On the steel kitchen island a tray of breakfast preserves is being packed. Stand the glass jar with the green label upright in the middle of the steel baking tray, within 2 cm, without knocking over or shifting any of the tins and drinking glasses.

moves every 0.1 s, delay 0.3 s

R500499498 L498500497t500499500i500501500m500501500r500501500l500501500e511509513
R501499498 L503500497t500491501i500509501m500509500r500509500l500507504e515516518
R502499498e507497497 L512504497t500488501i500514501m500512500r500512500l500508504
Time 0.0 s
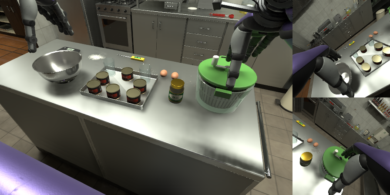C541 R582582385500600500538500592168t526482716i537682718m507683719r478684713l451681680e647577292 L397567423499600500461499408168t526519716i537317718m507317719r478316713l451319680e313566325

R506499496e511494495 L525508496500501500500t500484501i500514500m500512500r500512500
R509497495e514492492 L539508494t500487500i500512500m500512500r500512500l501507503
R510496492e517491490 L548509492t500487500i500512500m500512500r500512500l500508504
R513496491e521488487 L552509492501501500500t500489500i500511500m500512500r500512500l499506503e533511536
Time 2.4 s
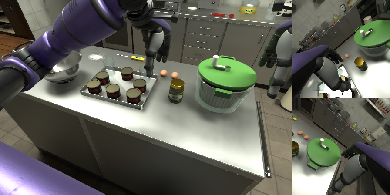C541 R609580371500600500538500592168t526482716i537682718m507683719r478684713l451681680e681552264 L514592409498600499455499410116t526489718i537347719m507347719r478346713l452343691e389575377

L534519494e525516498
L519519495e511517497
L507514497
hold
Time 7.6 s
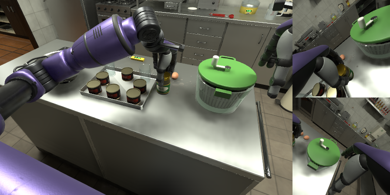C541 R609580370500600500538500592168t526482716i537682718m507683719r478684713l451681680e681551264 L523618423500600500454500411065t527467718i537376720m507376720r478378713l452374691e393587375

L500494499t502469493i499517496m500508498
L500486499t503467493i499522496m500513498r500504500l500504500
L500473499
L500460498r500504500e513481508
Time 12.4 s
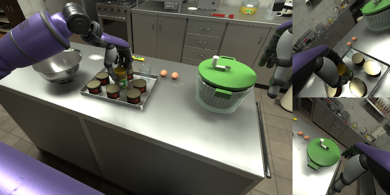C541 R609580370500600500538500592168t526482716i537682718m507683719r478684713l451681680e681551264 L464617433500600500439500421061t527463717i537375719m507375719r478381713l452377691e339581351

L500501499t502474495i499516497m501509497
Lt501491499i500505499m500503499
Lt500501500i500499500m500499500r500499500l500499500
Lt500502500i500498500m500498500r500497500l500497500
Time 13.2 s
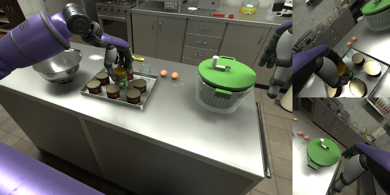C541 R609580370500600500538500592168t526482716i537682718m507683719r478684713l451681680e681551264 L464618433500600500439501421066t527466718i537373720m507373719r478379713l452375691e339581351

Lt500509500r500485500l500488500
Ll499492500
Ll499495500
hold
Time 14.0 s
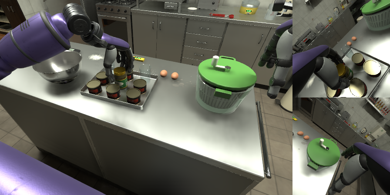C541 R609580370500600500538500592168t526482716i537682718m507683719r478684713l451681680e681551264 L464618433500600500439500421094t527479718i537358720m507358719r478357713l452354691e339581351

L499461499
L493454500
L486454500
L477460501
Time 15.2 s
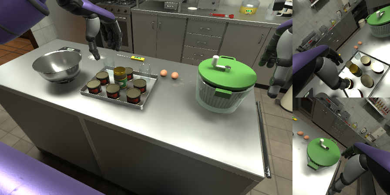C541 R609580370500600500538500592168t526482716i537682718m507683719r478684713l451681680e681551264 L451586434501600500439501421094t527479718i537358720m507358719r478357713l452354691e336569351

hold
hold
hold
hold
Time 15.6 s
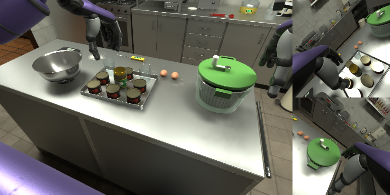C541 R609580370500600500538500592168t526482716i537682718m507683719r478684713l451681680e681551264 L451587434500600500439500421094t527479718i537358720m507358719r478357713l452354691e336569351

hold
hold
hold
hold
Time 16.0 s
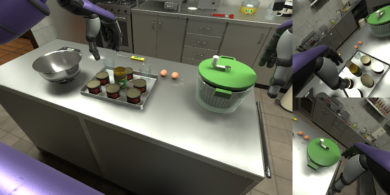C541 R609580370500600500538500592168t526482716i537682718m507683719r478684713l451681680e681551264 L451587434500600500439500421094t527479718i537358720m507358719r478357713l452354691e336569351

hold
hold
hold
hold
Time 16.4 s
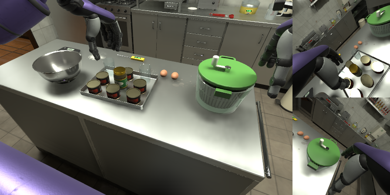C541 R609580370500600500538500592168t526482716i537682718m507683719r478684713l451681680e681551264 L451587434500600500439500421094t527479718i537358720m507358719r478357713l452354691e336569351

hold
hold
hold
hold
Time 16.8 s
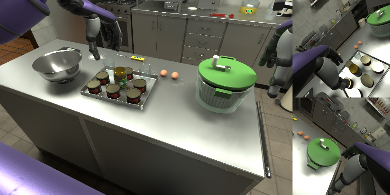C541 R609580370500600500538500592168t526482716i537682718m507683719r478684713l451681680e681551264 L451587434500600500439500421094t527479718i537358720m507358719r478357713l452354691e336569351

done
